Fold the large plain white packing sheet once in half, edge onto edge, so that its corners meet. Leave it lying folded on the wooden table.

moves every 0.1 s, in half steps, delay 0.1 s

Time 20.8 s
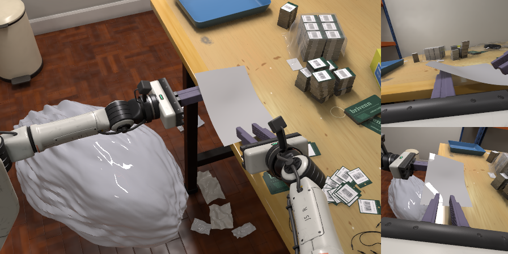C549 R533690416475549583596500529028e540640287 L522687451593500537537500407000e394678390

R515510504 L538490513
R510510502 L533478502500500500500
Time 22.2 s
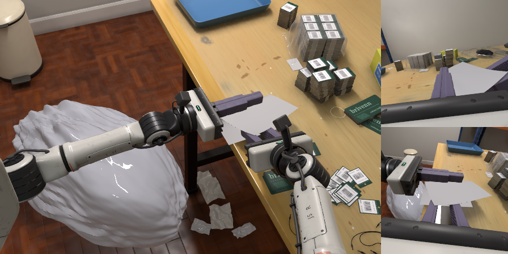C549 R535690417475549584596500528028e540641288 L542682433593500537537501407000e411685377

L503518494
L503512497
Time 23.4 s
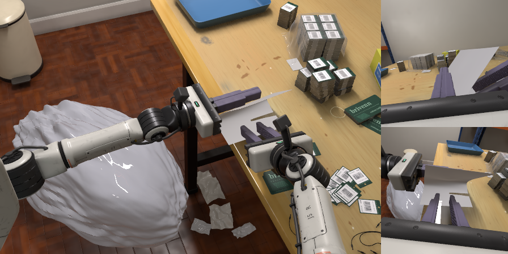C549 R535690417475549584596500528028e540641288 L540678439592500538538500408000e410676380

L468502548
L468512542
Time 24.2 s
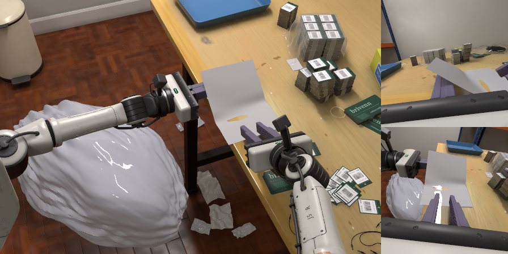C549 R534690417476549584596500528028e540640287 L527685453592500538538500408000e404673385

R472510488
R472510488
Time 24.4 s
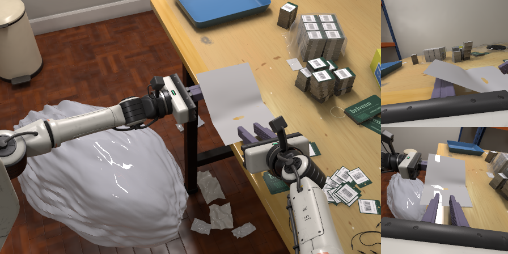C549 R532690416476549584596500528028e540639286 L527686453592500538538500408000e404673385

R483510491
hold
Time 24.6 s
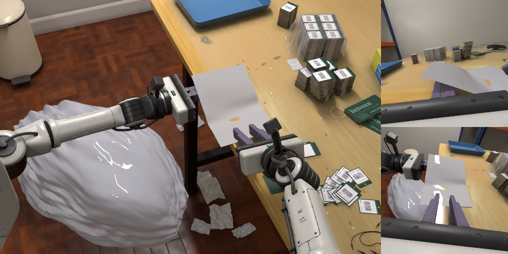C549 R529690415476549584596500528028e540638286 L527686453592500538538500408000e404673385

hold
hold
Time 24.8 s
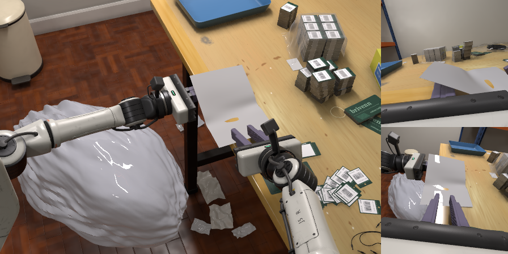C549 R529690415476549584596500528028e540638285 L527686453592500538538500408000e404673385

hold
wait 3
L501502499
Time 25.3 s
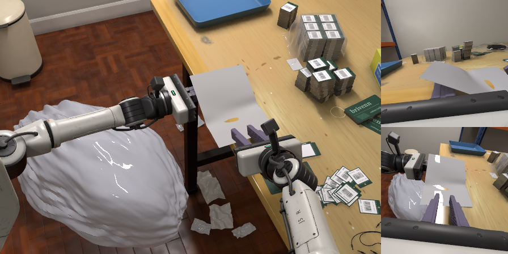C549 R529690415476549584596500528028e540638286 L527686453592500538538500408000e404673385

L507498499
R499510499 L514492497
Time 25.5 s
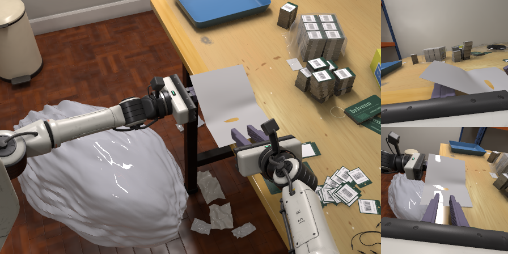C549 R529690415476549584596500528028e540638285 L527686453592500538538500408000e404673384

L518478493
R500510500 L517470489
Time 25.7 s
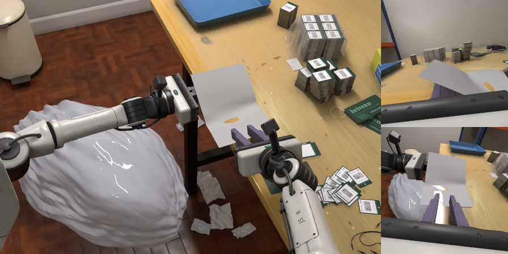C549 R529690415476549584596500528028e540638286 L529684452592500538538500408000e407672383

R507510502 L519468482
R515510504 L524470473
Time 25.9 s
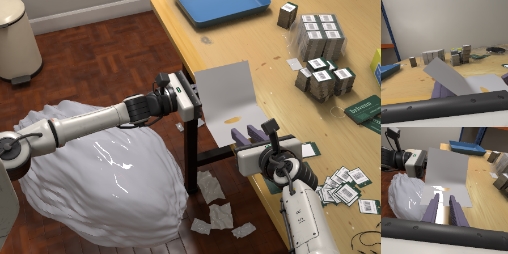C549 R530690415476549584596500528028e540638286 L531680450592500538538500408000e407670382

R520510506 L530478468
R520510506 L533486462
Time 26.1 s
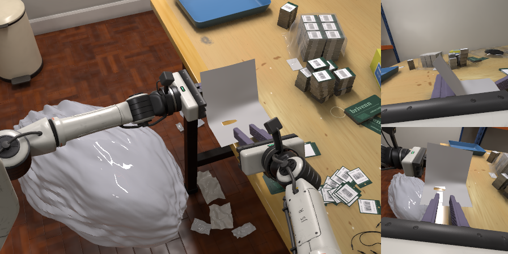C549 R531690416475549584596500528028e540639287 L534677447592500538538500408000e409669382

R517510506 L534498458
R514510506e500502506 L532508458e510542490
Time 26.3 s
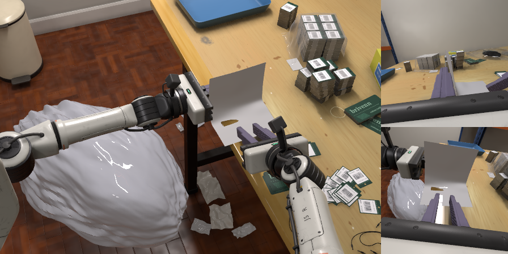C549 R533690416475549583596500528028e540640287 L538677442592500538538500408000e410671380

Re500504506 L522516462e504560490
L512518472
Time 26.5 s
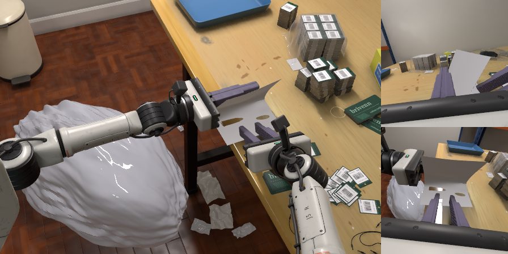C549 R534690417475549584596500528028e540640288 L541679438593501538538500407000e411677379

R501510499
L500502497
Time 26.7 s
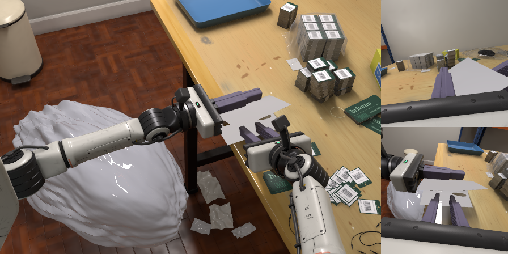C549 R534690417475549584596500528028e540640288 L541680436592500538538501408000e411682378

hold
hold
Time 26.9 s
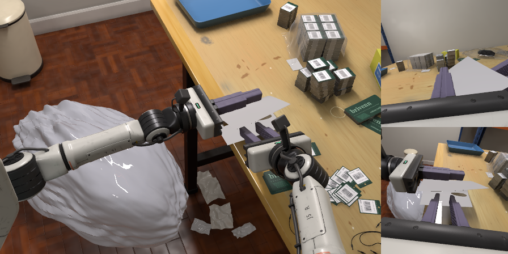C549 R534690417475549584596500528028e540640288 L541680436592500538538501408000e411682378

hold
hold
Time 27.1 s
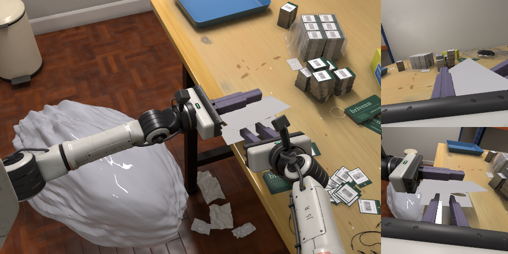C549 R534690417475549584596500528028e540640288 L541680436592500538538501408000e411682378

hold
hold
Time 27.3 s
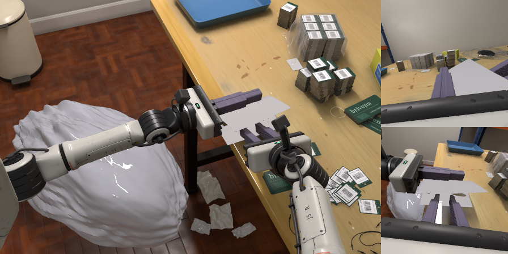C549 R534690417475549584596500528028e540640288 L541680436592500538538500408000e411682378

hold
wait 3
L502512493
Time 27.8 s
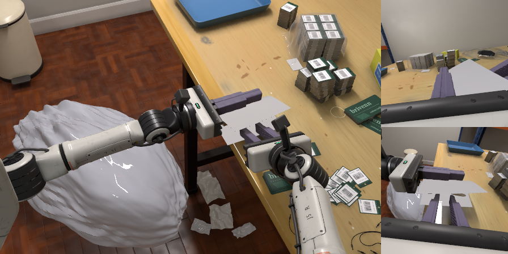C549 R534690417475549584596500528028e540640288 L541680436592500538538500408000e411682378

L500520489
L500522492
